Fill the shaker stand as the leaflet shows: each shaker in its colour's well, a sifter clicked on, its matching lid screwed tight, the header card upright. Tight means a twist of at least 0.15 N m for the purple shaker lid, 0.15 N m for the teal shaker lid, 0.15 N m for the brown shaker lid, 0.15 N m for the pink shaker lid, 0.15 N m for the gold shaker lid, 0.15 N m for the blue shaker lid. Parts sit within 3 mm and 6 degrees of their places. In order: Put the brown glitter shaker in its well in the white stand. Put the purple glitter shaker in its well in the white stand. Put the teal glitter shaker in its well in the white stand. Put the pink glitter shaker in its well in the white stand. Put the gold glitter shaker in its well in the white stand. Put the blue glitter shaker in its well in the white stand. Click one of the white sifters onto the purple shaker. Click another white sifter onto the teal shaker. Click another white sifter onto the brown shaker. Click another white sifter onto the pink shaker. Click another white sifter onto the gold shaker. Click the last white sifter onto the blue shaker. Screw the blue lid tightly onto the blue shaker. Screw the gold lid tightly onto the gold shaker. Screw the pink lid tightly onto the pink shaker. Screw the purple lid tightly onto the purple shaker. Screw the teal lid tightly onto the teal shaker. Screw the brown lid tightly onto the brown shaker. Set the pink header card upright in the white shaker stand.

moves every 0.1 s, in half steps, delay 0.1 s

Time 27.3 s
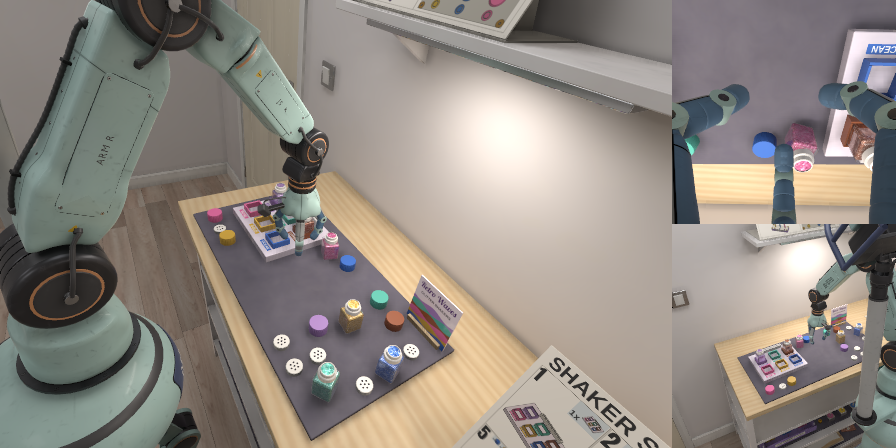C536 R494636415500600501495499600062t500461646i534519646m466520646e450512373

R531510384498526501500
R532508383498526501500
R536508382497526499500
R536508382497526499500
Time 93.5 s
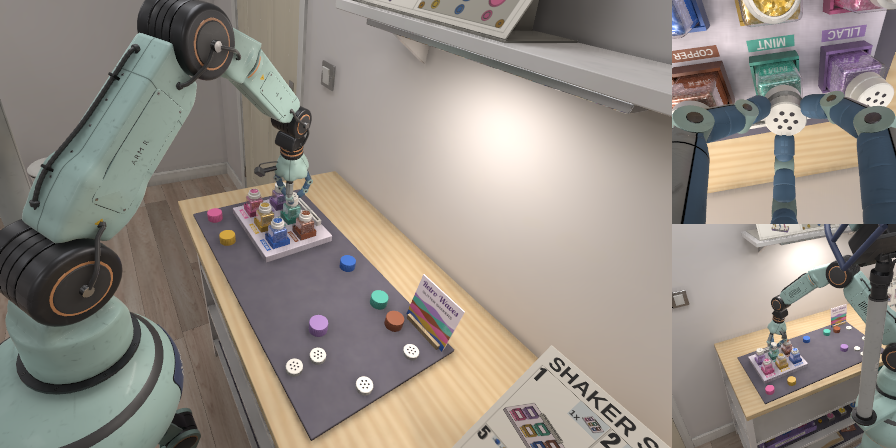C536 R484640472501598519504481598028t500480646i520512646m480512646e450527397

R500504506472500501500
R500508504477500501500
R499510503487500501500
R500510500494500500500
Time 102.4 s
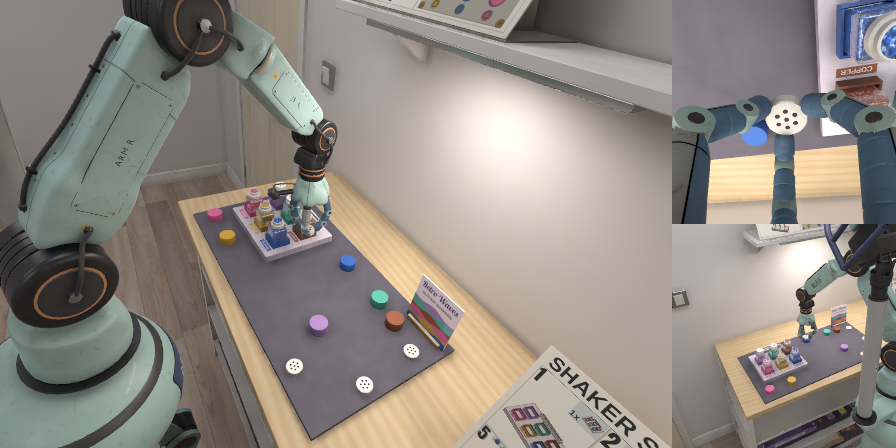C536 R497636434500600499511501599028t500480646i521512646m480512646e454519383

R487500590t500513494i483491492m517490492
R490522560t500515493i481490490m519489490
R495522530
Rt500512494i484492492m516491492
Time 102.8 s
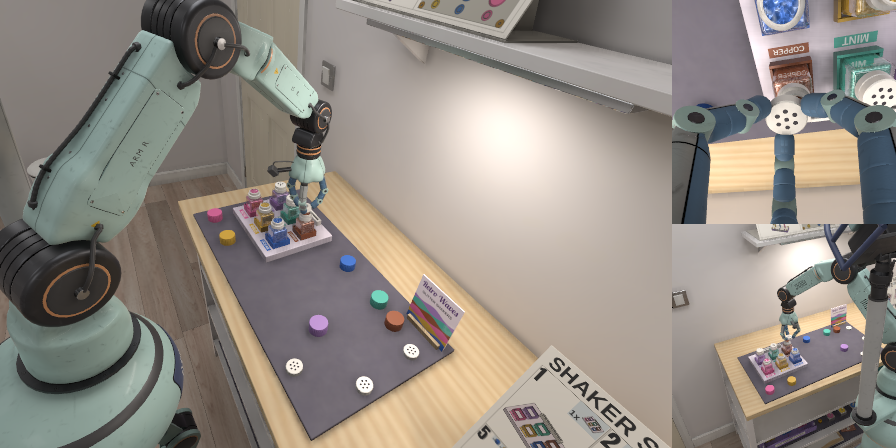C536 R494635454500600499511501599028t500480646i521512646m480512646e454526393

Rt500510496i487494494m513492494
hold
R500502500502500499500i487493494
R502506499508500499500
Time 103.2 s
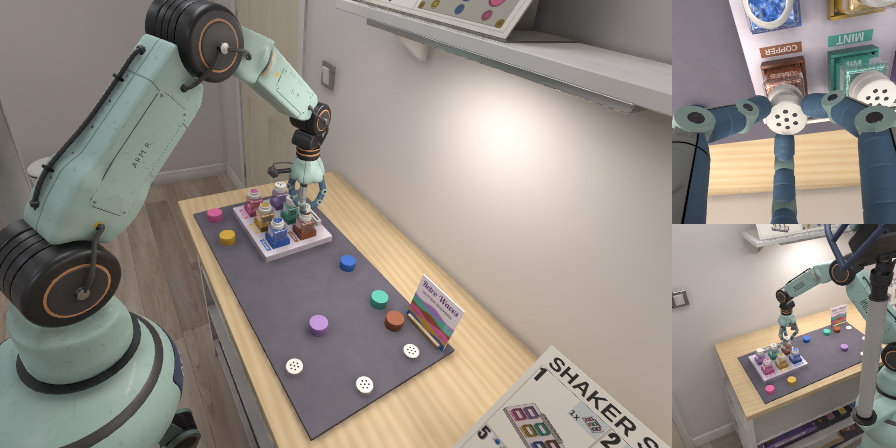C536 R494636455500600500511500599029t500480646i520512646m480512646e454527394

R505508496514500498500
R506508493518500497500
R505508491518500497500
R502510495516500498500
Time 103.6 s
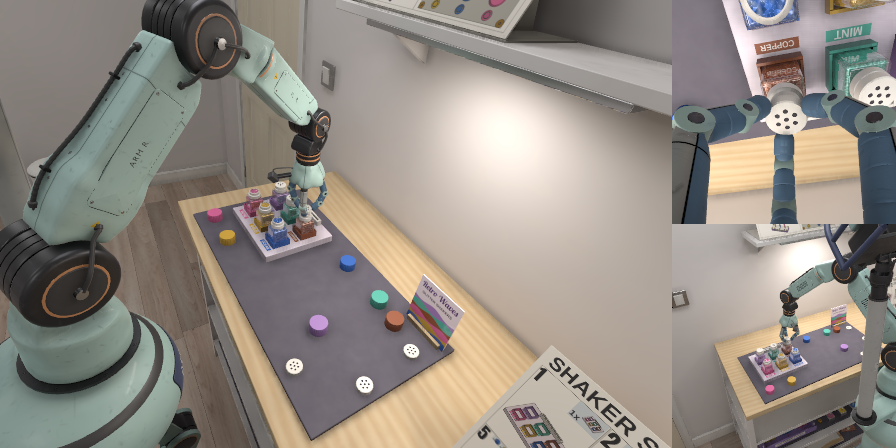C536 R495638455501600509511491599029t500480646i521512646m480512646e454524391

R501510497514500498500
R501508502
R501504508500500500500
R501504513486498502500
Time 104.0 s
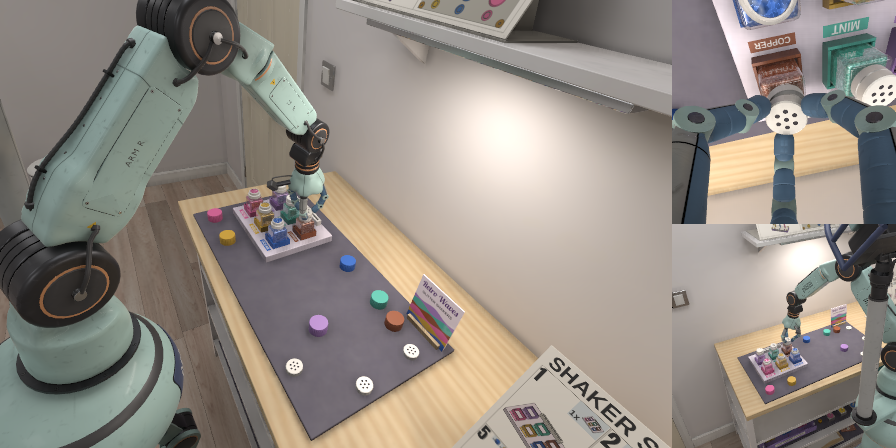C536 R495640455503598519511481598029t500480646i521512646m480512646e454523389

R501508508474500504500
R502508504473500502500t500511495i486493494m514492493
R501508502481500501500
R500508500t500513494i484492492m516491492
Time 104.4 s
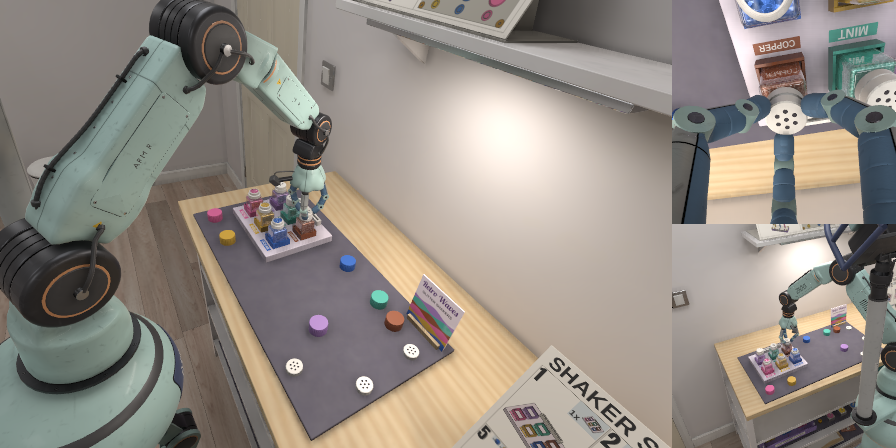C536 R495641456501600504510496599029t500480646i521512646m480512646e455528394

R502510499t500514493i482490491m518490491
Rt500515493i481490490m519489490
hold
R501500502
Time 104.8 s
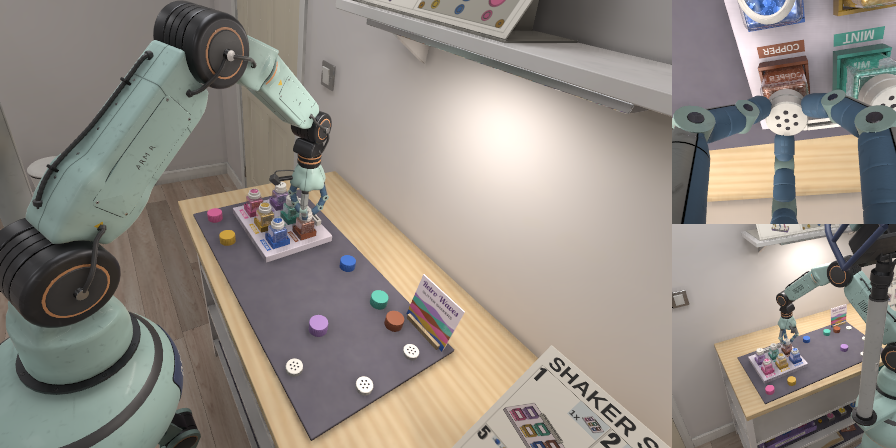C536 R495641456500600500510500599028t500480646i521512645m481512646e456529396

hold
hold
R502502499
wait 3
Rt500507497i490495496m510495496
Rt500499500i499500500m501500500
R503502501t500498500i502501500m498501500
Rt500496500i503502500m496502500
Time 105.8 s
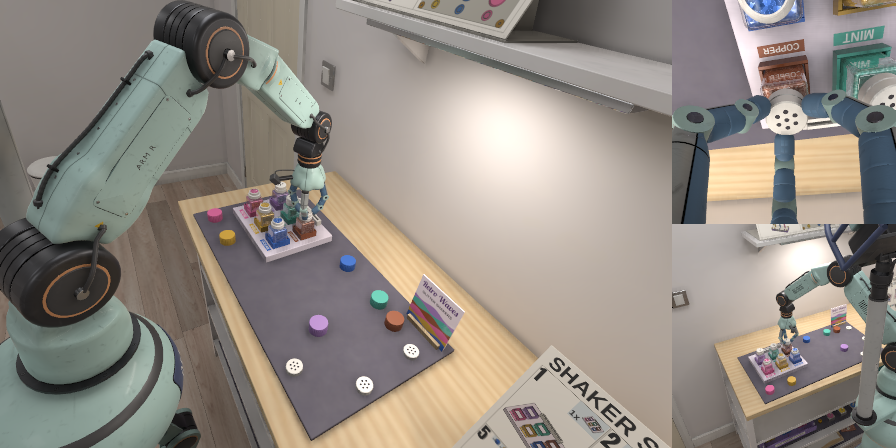C536 R495641456500600500510500599030t500479646i521512646m480512646e456529396

Rt500491500i506504500m493504500
Rt500490500i507504500
Rt500493500i505503500
Ri501500500
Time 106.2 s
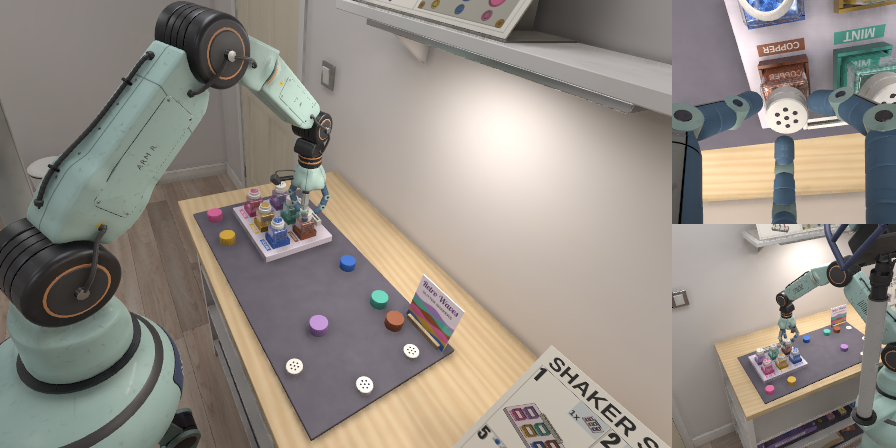C536 R495641456500600500510500599044t500470646i527516646m474515646e456529396

R499486492t500500501i499499501
R498460479
R499460451
R501486413498502501500
